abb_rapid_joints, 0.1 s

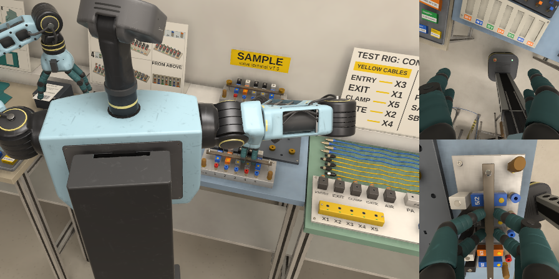R joints 28 92 -58 124 -107 64 57, 328 -373 57, 0 0 -100, -94 35 0, 7, tips 18 -11 129, 19 12 131, -19 12 130, -19 -11 130. L joints 104 60 -78 124 -70 106 -23, 362 203 341, 0 0 -100, 0 -100 0, 112, tips 19 66 131, 19 -66 131, -19 -66 131, -19 66 131. Torso joints 798. Base. Camera -620 -89 992, 75 -11 -66, -11 -99 4
T_ROB_R: MoveAbsJ [28.1,91.7,-58.3,123.7,-106.8,64.1,56.6], vmax, fine, tool0;
T_ROB_R: g_MoveTo 7.4;
T_ROB_R: Set_thumb [18.5,-11.5,129.3];
T_ROB_R: Set_index [18.6,12.2,130.6];
T_ROB_R: Set_middle [-18.6,12.5,130.5];
T_ROB_R: Set_ring [-18.6,-11.2,130.2];
T_ROB_L: MoveAbsJ [104.0,60.5,-77.6,124.2,-70.0,106.0,-22.7], vmax, fine, tool0;
T_ROB_L: g_MoveTo 111.7;
T_ROB_L: Set_thumb [18.6,66.1,131.0];
T_ROB_L: Set_index [18.6,-66.1,131.0];
T_ROB_L: Set_middle [-18.6,-66.1,131.0];
T_ROB_L: Set_ring [-18.6,66.1,131.0];
Set_torso [798.4];
Set_base [0.0,0.0,0.0];

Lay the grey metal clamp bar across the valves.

T_ROB_R: MoveAbsJ [28.1,91.5,-58.3,123.7,-107.0,64.2,56.8], vmax, fine, tool0;
T_ROB_R: g_MoveTo 0.0;
T_ROB_R: Set_thumb [18.5,-9.5,128.4];
T_ROB_R: Set_index [18.6,8.2,128.6];
T_ROB_R: Set_middle [-18.6,8.5,128.5];
T_ROB_R: Set_ring [-18.6,-7.2,128.2];
